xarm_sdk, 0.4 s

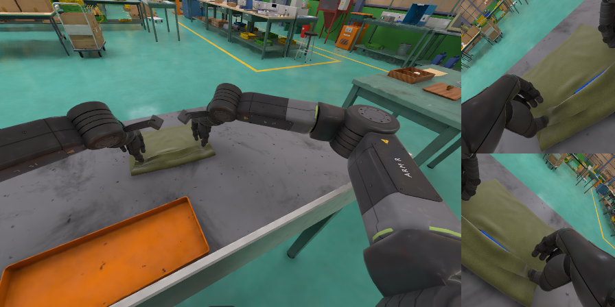R 624 -150 33, 5 5 -100, 98 17 5, 25, tips 15 28 124, 23 66 127, 3 70 127, -14 69 123, -29 71 111. L 616 45 32, 5 -5 -100, -100 7 -5, 25, tips 16 -28 124, 21 -68 125, 4 -67 125, -13 -68 123, -29 -71 111. Base. Camera 152 -35 428, 65 -32 -69, -39 -92 6
right.set_servo_cartesian([623.7, -149.7, 33.5, 176.9, -2.4, 99.8])
right.set_gripper_position(224)
right.move_thumb(15.4, 27.8, 124.0)
right.move_index(22.6, 66.4, 126.7)
right.move_middle(2.7, 69.8, 127.0)
right.move_ring(-13.6, 68.5, 122.8)
right.move_little(-29.1, 71.4, 110.7)
left.set_servo_cartesian([616.0, 45.3, 31.9, -176.9, -2.4, -94.4])
left.set_gripper_position(221)
left.move_thumb(15.6, -27.8, 123.9)
left.move_index(20.8, -68.4, 125.4)
left.move_middle(3.8, -67.2, 125.1)
left.move_ring(-13.3, -67.5, 123.0)
left.move_little(-29.3, -71.3, 110.8)
base.move(0.0, 0.0, 0.0)

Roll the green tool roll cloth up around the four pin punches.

right.set_servo_cartesian([628.3, -149.7, 56.3, 176.8, -2.4, 99.8])
right.set_gripper_position(397)
right.move_thumb(15.4, 16.8, 124.0)
right.move_index(20.9, 76.6, 125.8)
right.move_middle(3.4, 76.2, 125.1)
right.move_ring(-12.6, 76.5, 121.8)
right.move_little(-27.7, 78.6, 108.8)
left.set_servo_cartesian([620.5, 45.2, 55.1, -176.9, -2.4, -94.3])
left.set_gripper_position(398)
left.move_thumb(14.6, -16.8, 123.9)
left.move_index(20.8, -76.4, 125.4)
left.move_middle(3.9, -75.8, 125.5)
left.move_ring(-12.3, -76.5, 122.0)
left.move_little(-27.3, -78.3, 108.8)
base.move(-0.1, 0.1, 0.0)
